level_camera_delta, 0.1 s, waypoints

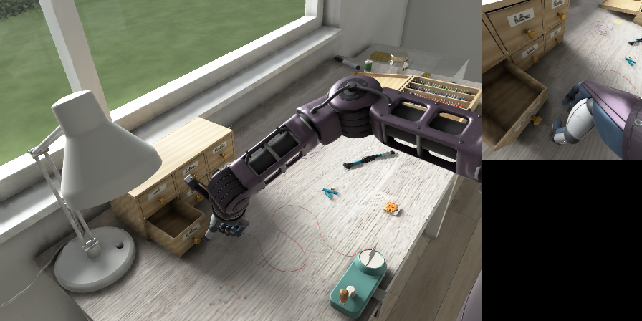R -103 607 561, -51 86 -10, 48 38 79, 17, tips 14 19 91, 14 60 92, 5 36 62, -8 34 56, -18 33 50. Camera 641, -4 59 81, 100 8 0

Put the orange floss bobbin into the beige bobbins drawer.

R515499512499498498499t500500500i500500500m500500500r500501499l500500500
